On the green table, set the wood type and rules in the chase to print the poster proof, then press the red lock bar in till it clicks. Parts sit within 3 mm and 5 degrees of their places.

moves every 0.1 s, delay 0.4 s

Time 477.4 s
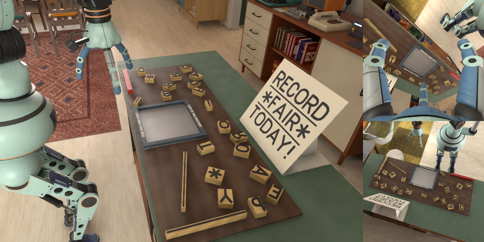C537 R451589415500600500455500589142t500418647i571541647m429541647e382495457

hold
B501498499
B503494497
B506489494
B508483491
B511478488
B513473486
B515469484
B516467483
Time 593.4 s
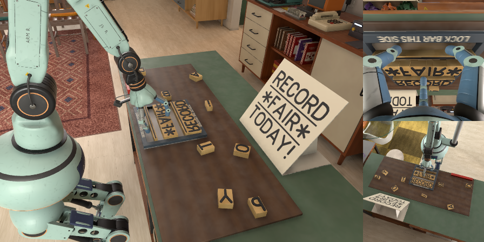C537 R475654452524597507522487597100t500442647i550529647m450529647e415520433

R514500504
R514500504
R513500504
R510500503
R505500502
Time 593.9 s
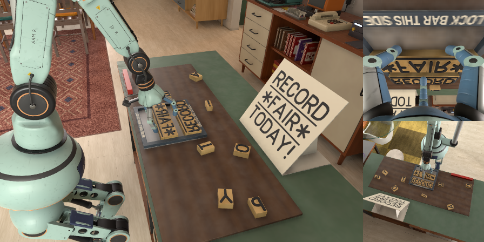C537 R482654454524597507522487597100t500442647i550529647m450529647e420522435

hold
hold
R499498499t500501500
R497495499
R497488499i499501500
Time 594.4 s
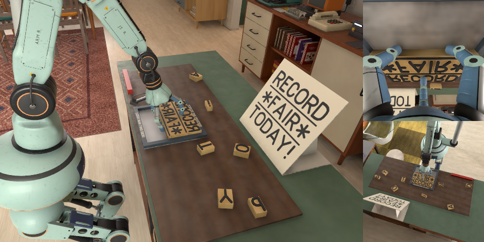C537 R487654456524597507523487597101t500441647i551528647m450529647e423523436

R499481499500501500500
R505476494500506501500
R513477487499513503500t500506500i495497500m505497500
R523483476499523505500t500512500i490494500m510494500
R531490467500533506500i490494500m510494500
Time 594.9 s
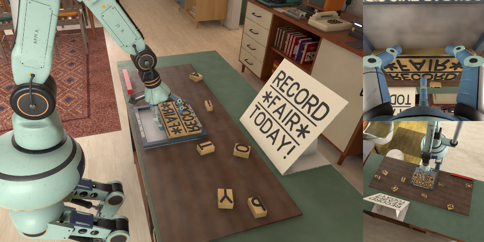C537 R486650456525597507523487597100t500442647i550529647m450529647e418521434

R537497461501539507500t500507500i496497500m504498500
R540501458501542507500t500504500i496497500m504498500
R541504456502543507500t500501500i497498500m504498500
R540507457503542506500t500506499i490494499m510494498
R538509459504540505500t500503500i497498500m503498500
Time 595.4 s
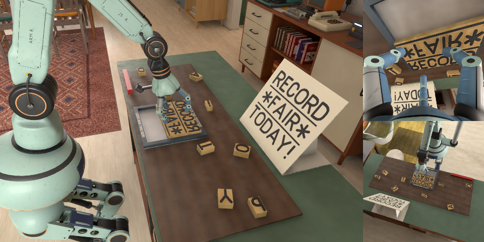C537 R497641444518598498560490579079t500453647i542524647m459524647e423523433

R533511463505536504500t500501500i500501500m499500500
R526512471504528503500t500498500i503502500
R517511482502518501500t500498500
R508506491501509500500m499501500
hold
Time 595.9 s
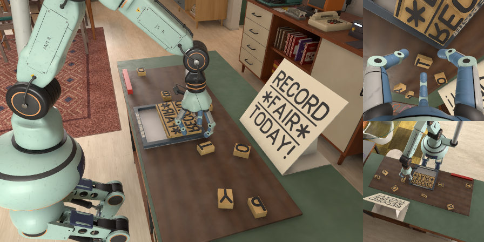C537 R518645421502600497599498513066t500458646i535520646m465520646e446535427

hold
hold
hold
R500509500
R500518499
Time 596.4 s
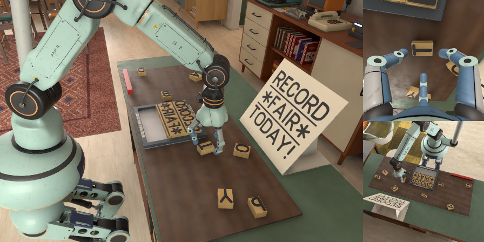C537 R524648414499600501599501489071t500456646i538522646m462522647e451539424

R500517499t500504500i495497500m505497500
R500512500t500505500i496498500m504498500
R500506500499500499500t500512500i490494500m510494500
Rt500512500i490494500m510494500
Rt500505500i496498500m504498500
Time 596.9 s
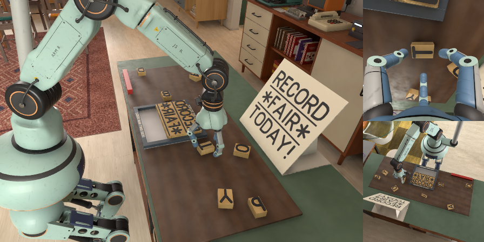C537 R524653413499600500599501490071t500456646i538522646m462522647e453541424

Rt500501499i497497499m502499499
Rt500503498i495494498m502499498
R500499500
R500491500t500508499i493493498m505497499
R500482501500499500500
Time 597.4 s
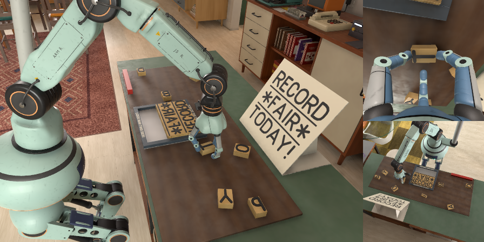C537 R524655413500600499599500490053t500465647i531520647m472516647e454541424

R496477502500493500500t500507499
R492478503500486500500i494492498
R485485506500474501500
R480490509500463501500
R477493510500457500500
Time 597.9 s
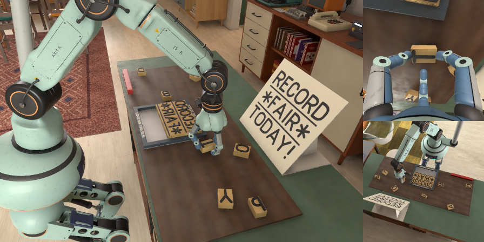C537 R524651413500600499600500490049t500466647i530519646m476514645e452540425

R475494511500455500500
R474496511500454501500
R474497511500452501500
R474498511500453500500
R474499511500453500500
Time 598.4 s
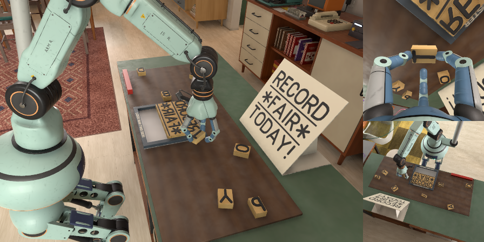C537 R514643418501600500586499550048t500466647i530520646m478513645e440531427

R474500511499453501500i495491498
R474501512499452501500
R474502512500453500500
R474503511500453500500
R474504511500453501500
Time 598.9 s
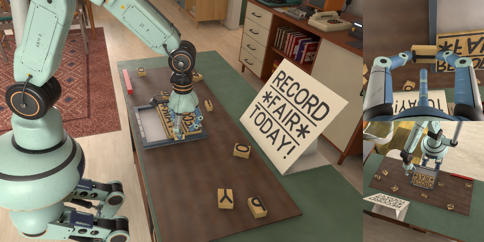C537 R500642424501600500515500599048t500466647i530520646m478513645e430525429

R475504510500454501500
R476505510500455500500
R478506509500460500500
R484506507500470500500
R489506505500479500500
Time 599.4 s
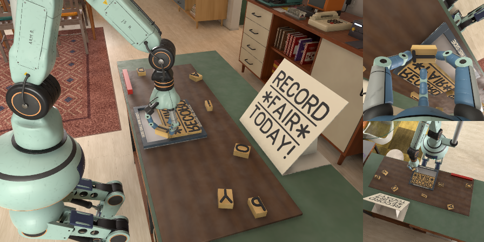C537 R486644430500600500432500574048t500466647i530519646m478513645e420521431

R495504502500490501500
R498501501
hold
hold
R500507500
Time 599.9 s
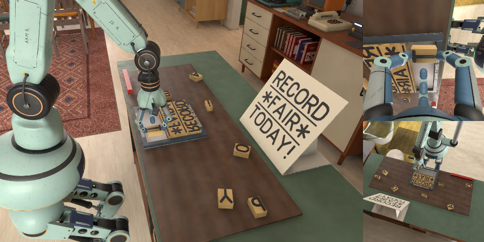C537 R476647434500600500403500524048t500466647i530519646m478513645e417520431

R501513500499499500500
R501516499
R501515498t500505499i496494499
R500509498t500502500i499498500
Rt500499500i501500500m499501500
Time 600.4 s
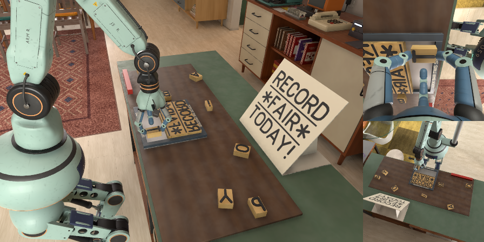C537 R476650434499600500403500523048t500466647i530519646m478513645e419521431

Rt500497500i503501500m497502500
Rt500495500i505502500m495503501
Rt500493499i507503500m490506501
Rt500496499i508503500m490505501
Ri507502500m492504501
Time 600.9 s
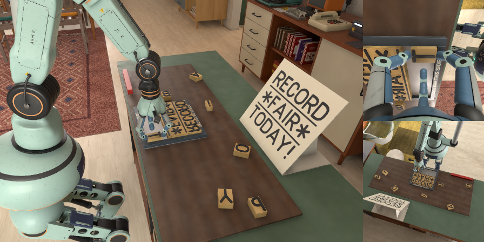C537 R476654434500600499403500523051t500464647i531520647m477514645e423522432

hold
hold
Ri499500500m499501500
Ri498499500
hold
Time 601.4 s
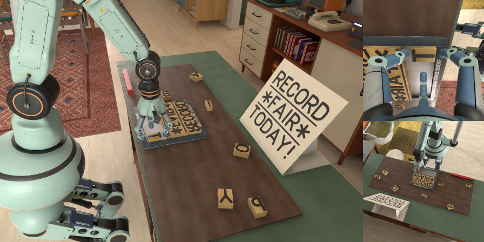C537 R476654434500600499403500523069t500459646i540523646m465520646e423522432

R500499500t500501500i498499500
R500490500
R502481500i497498500
R509476498500502500500
R520477496500505500500t500497500i500501500m497502500
R537483493500509501500
R551489490500512501500i502501500
R560496489500514500500
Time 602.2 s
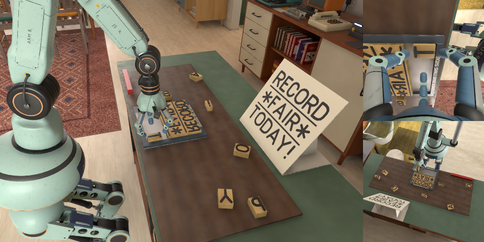C537 R478647433500600499403500524066t500459646i537521647m465520646e418521431

R564500488500515499500
R565502488500516499500
R565503487500516499500
R564504488500515499500
R565505488500515499500
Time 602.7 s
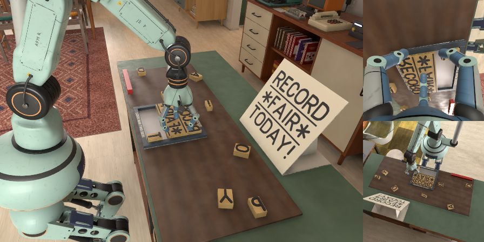C537 R505641428499600500411499545071t500456646i538522647m462522646e435528430

R561508488500515498500
R556511489500514498500
R542512492500510499500
R527511495500506499500
R513507498
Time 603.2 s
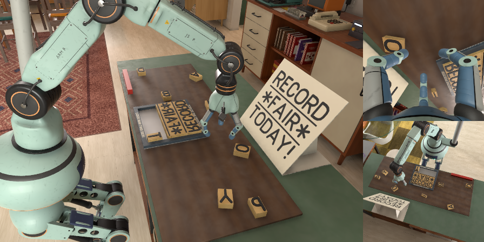C537 R540644421499600500428499569071t500456646i538522647m462522646e460548427

hold
hold
hold
R500509500
R500517500i499500500
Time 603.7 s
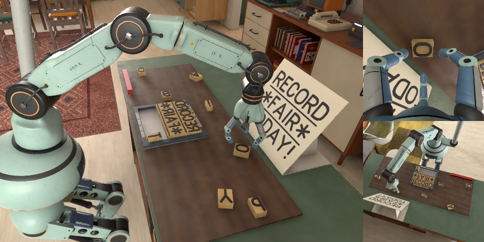C537 R553648419499600500435499576071t500456646i538522647m462522646e470561425

R500517501t500504500i495497500m505497500
R500512501i496498500m504498500
R500507500t500512500i490494500m510494500
Rt500512500i490494500m510494500
Rt500505500i496498500m504498500
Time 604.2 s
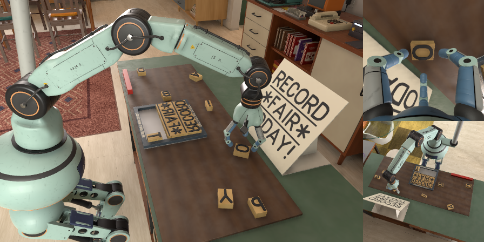C537 R553654419500600500435499576070t500457646i537521647m463522646e471562425

Rt500501499i496497498m502499499
Rt500502498i494494497m502499498
R500498500
R500490500t500508498i493493498m505497499
R499481500i494494499
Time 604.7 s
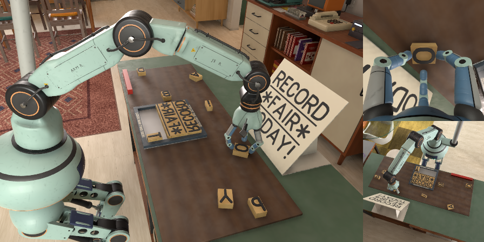C537 R553655419500600500435500576054t500464647i531519647m472517646e471563425

R491476502500499500500
R482476505500496500500t500507499i494492498
R468480510500493500500
R455486513500490500500
R448493515500488500500
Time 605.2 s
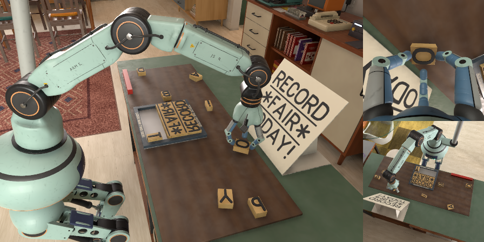C537 R551649419500600500435500576048t500465646i529519647m477514645e469559425

R444497516500488501500
R442499517500487501500i495491498
R443499517500487501500
R443499517500487501500
R443500516500487501500
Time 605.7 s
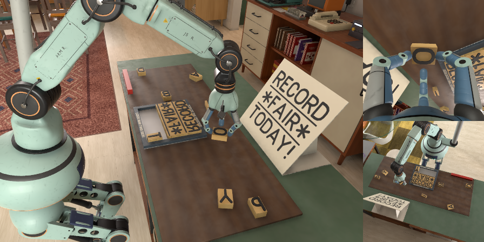C537 R527642426501600500422500562048t500465647i529519647m477513644e450538429

R443501516500487501500
R443503517500487501500
R446505516500488501500
R452507514500490501500
R463509510500492501500
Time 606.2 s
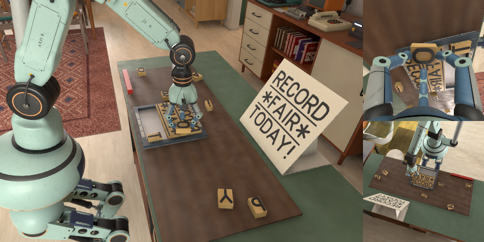C537 R496642435501600500409501541048t500465647i529519647m478513644e428524432

R476509507500495501500
R489506504500497501500
R497502501
hold
hold
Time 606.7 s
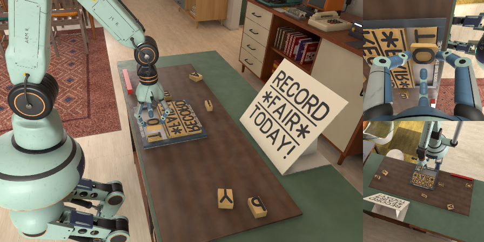C537 R473646442501600500403501525048t500465647i530519647m478513644e414520432

R502507502500499501500
R503514502500498501500
R503517500500498500500
R502515498t500505499i496494499
R500509498t500502500i499498500
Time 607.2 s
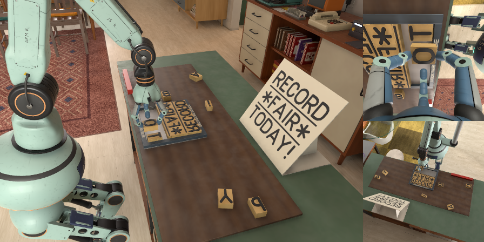C537 R473648442500600500403500523048t500465647i530519647m478513644e415520432

Rt500499500i501500500m499501500
Rt500497500i503502500m497502500
Rt500495499i505503500m495503500
Rt500494499i507503500m490505501
Rt500496500i508503501m491505502
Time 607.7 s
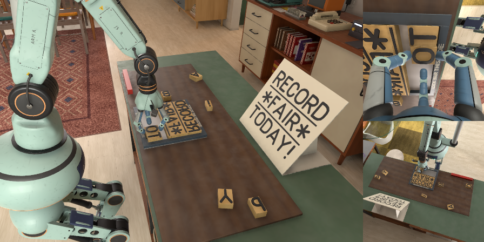C537 R473654442500600500402500521049t500464647i529519647m478513644e421522433

Rt500499500i507502500m492504501
Rt500501500i506501500m496502501
hold
Rt500501500
Rm499501500
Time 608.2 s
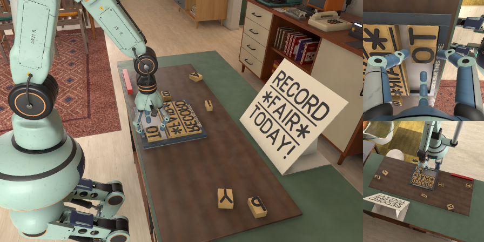C537 R473654442500600500402500521064t500457646i535521646m468519646e421522433

Ri500500501
hold
Ri499499501
Ri498499500
Ri498499500
Ri497499500
hold
Ri497499500
hold
Ri497499500
hold
R501495500
R501486500
R498479505499501500500
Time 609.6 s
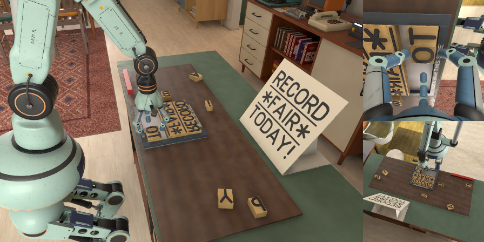C537 R473654442500600500402500521067t500459646i536521646m465521646e421522433

R496475514499502501500i501500500
R494478528499503502500t500497500i503502500m497501500
R490484544498505503500
R487491554497507504500
R486496561497508504500
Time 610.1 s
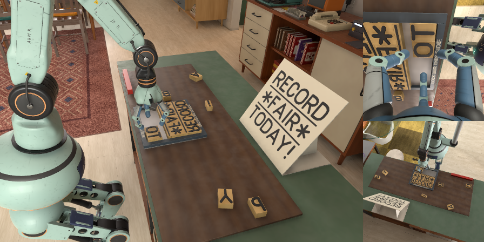C537 R473646445499600499403500523065t500459646i535520647m465521646e414520432

R486500564497509504500
R485501565498509505500i501500500
R485501565498508505500
R485501564498508505500
R485502564498509506500
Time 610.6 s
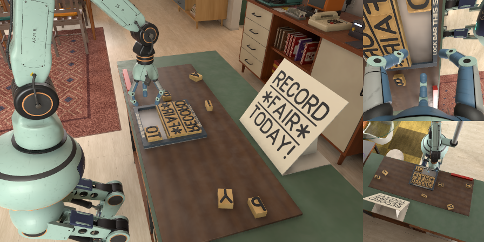C537 R466641473493600493407496536071t500456646i537522647m462522646e418521438

R485502564499509506500
R485502564499508505500
R485501564499509505500
R485502565499509506500
R485503564499509506500
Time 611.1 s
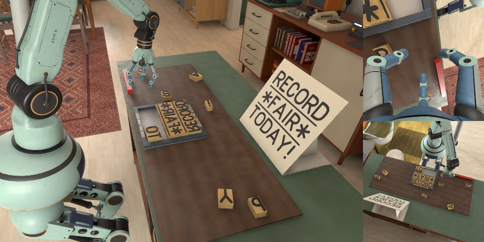C537 R458641508483598489414491550072t500456646i538522646m462522646e427530456

R486506562499508505500
R487509559499508505500
R489511549500507504500
R492512534500505503500
R495510520
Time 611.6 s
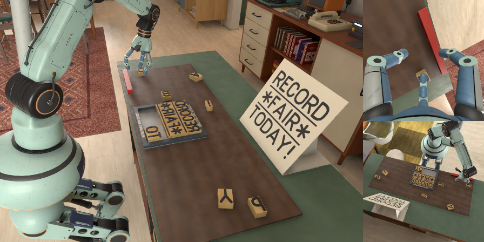C537 R449642542473596488424486563072t500456646i538522646m462522646e431545479

R499505508501501501500
hold
hold
hold
R501511501
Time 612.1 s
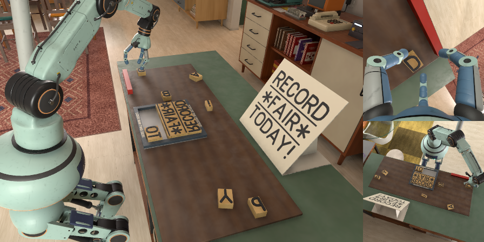C537 R445646559468594489430484569072t500456646i538522646m462522646e432557491

R502520502
R502519502t500504500i495497500m505497500
R501512501i496498500m504498500
R500506500t500512500i490494500m510494500
Rt500512500i490494500m510494500
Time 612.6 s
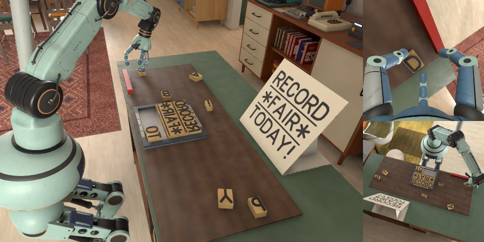C537 R446651559468594490430483569072t500456646i538522646m462522646e433559492

Rt500508500i493496500m507496500
Rt500501499i498499499m503497499
Rt500502498i498499498m506494497
R500498500
R500490500t500509499i494497499m508493498
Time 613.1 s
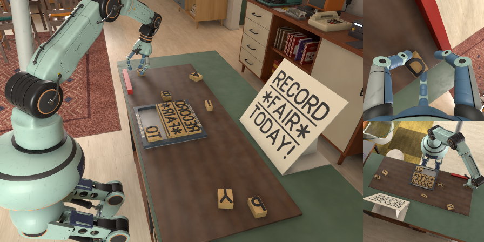C537 R446654559468594490430483569052t500465647i527515647m469519647e433561493

R500481498t500509499m506493499
R502476490500504501500
R505476479500509501500
R509480462500516500500m507491497
R512486447500521500500
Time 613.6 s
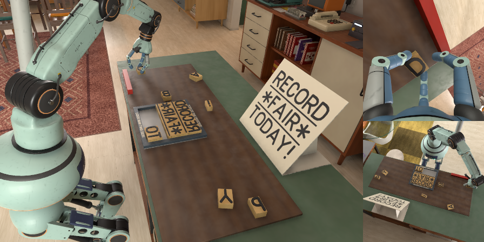C537 R446650559468594490430483569048t500465647i523513645m471519647e433559491

R514492438500525500500
R515497434500527500500
R515499432499528500500m506490498
R514500432499528501500
R514500432499528501500
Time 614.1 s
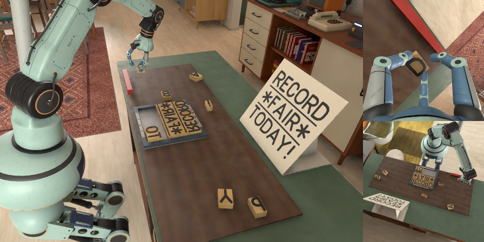C537 R451641537466594502456482588046t500465647i521512645m471519647e432540471

R515500433499527500500
R515499433499527500500
R514500433499528500500
R514501433499528500500
R514502434498527500500
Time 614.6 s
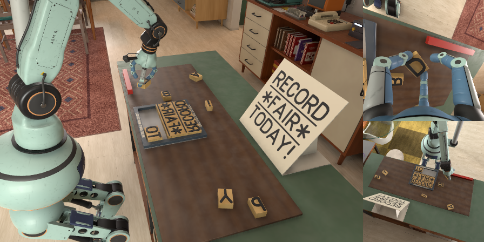C537 R459641500471594519507482598047t500465647i521512645m470519647e426526445

R514505437498526500500
R513508444499523500500
R510510456499518500500
R507510472498512500500
R504507486
